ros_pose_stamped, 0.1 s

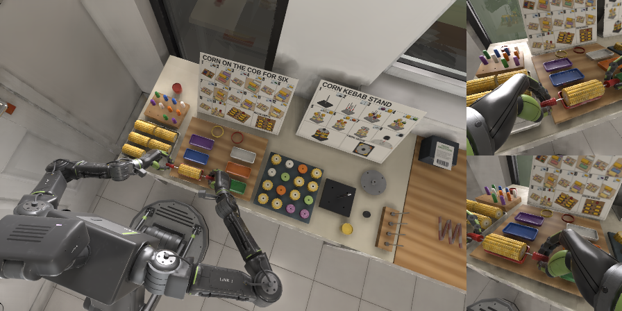R 388 -211 48, 1 52 -85, 100 2 2, 11, tips 15 34 124, 23 61 125, 7 60 125, -10 43 56, -22 41 51. L 384 -7 51, 2 -54 -84, -100 -3 -1, 11, tips 15 -33 125, 24 -59 126, 6 -59 125, -10 -43 56, -22 -42 51. Base. Camera 238 -374 1159, 25 9 -96, 34 -94 0
right_pose: {position: {x: 0.3881, y: -0.2115, z: 0.0479}, orientation: {x: -0.673, y: -0.688, z: -0.195, w: 0.187}}
right_gripper: {position: 0.0113}
right_thumb: {thumb_x: 0.0149, thumb_y: 0.0343, thumb_z: 0.1243}
right_index: {index_x: 0.0234, index_y: 0.0614, index_z: 0.1254}
right_middle: {middle_x: 0.0069, middle_y: 0.0597, middle_z: 0.1249}
right_ring: {ring_x: -0.0099, ring_y: 0.0430, ring_z: 0.0556}
right_little: {little_x: -0.0217, little_y: 0.0415, little_z: 0.0507}
left_pose: {position: {x: 0.3836, y: -0.0065, z: 0.0508}, orientation: {x: 0.687, y: -0.670, z: 0.205, w: 0.194}}
left_gripper: {position: 0.0115}
left_thumb: {thumb_x: 0.0152, thumb_y: -0.0327, thumb_z: 0.1246}
left_index: {index_x: 0.0235, index_y: -0.0591, index_z: 0.1256}
left_middle: {middle_x: 0.0064, middle_y: -0.0593, middle_z: 0.1252}
left_ring: {ring_x: -0.0100, ring_y: -0.0431, ring_z: 0.0557}
left_little: {little_x: -0.0222, little_y: -0.0419, little_z: 0.0509}
base: {forward: 0.0000, left: 0.0000, turn_left: 0.000}

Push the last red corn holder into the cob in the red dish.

right_pose: {position: {x: 0.3882, y: -0.2113, z: 0.0455}, orientation: {x: -0.673, y: -0.688, z: -0.195, w: 0.187}}
right_gripper: {position: 0.0000}
right_thumb: {thumb_x: 0.0171, thumb_y: 0.0473, thumb_z: 0.1202}
right_index: {index_x: 0.0226, index_y: 0.0530, index_z: 0.1227}
right_middle: {middle_x: 0.0066, middle_y: 0.0547, middle_z: 0.1229}
right_ring: {ring_x: -0.0101, ring_y: 0.0429, ring_z: 0.0556}
right_little: {little_x: -0.0213, little_y: 0.0415, little_z: 0.0508}
left_pose: {position: {x: 0.3839, y: -0.0065, z: 0.0489}, orientation: {x: 0.687, y: -0.670, z: 0.206, w: 0.193}}
left_gripper: {position: 0.0000}
left_thumb: {thumb_x: 0.0171, thumb_y: -0.0455, thumb_z: 0.1209}
left_index: {index_x: 0.0226, index_y: -0.0526, index_z: 0.1231}
left_middle: {middle_x: 0.0061, middle_y: -0.0541, middle_z: 0.1231}
left_ring: {ring_x: -0.0101, ring_y: -0.0433, ring_z: 0.0556}
left_little: {little_x: -0.0218, little_y: -0.0419, little_z: 0.0510}
base: {forward: -0.0002, left: 0.0001, turn_left: 0.000}
